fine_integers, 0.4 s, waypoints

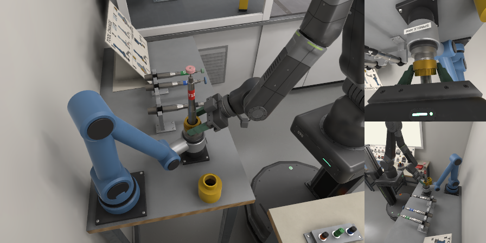R 544 -188 161, 75 -33 -57, 40 92 1, 58. Camera 728 300 758, -20 -64 -75, -93 36 -6
54387,-18777,16116,4539,21425,-2273,5839

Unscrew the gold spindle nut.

54577,-18797,16163,205,21745,-81,4844
